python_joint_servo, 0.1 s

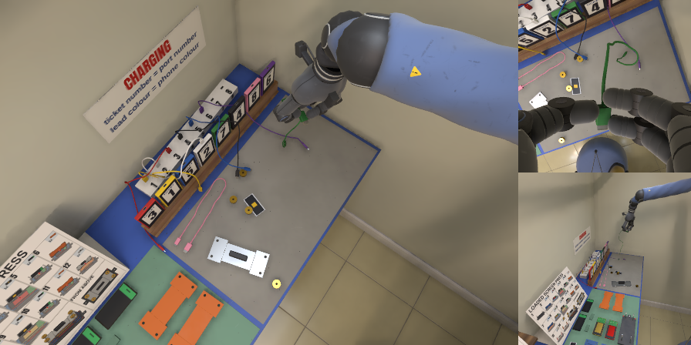R joints 19 147 -57 94 -47 46 -117, 253 -982 1215, 12 -12 -99, -95 -29 -8, 6, tips 0 -17 159, 15 7 161, -15 15 160. Torso joints 596. Base. Camera 427 -610 1880, -8 -35 -94, -98 19 1
arm.servo_j([0.323, 2.572, -0.991, 1.644, -0.824, 0.799, -2.044])
arm.gripper.move(0.006)
arm.move_thumb(0.000, -0.017, 0.159)
arm.move_index(0.015, 0.007, 0.161)
arm.move_middle(-0.015, 0.015, 0.160)
torso.move(0.596)
base.move(0.000, 0.000, 0.000)

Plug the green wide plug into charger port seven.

arm.servo_j([0.357, 2.574, -0.948, 1.589, -0.902, 0.811, -2.297])
arm.gripper.move(0.000)
arm.move_thumb(0.000, -0.012, 0.156)
arm.move_index(0.015, 0.001, 0.158)
arm.move_middle(-0.015, 0.011, 0.158)
torso.move(0.595)
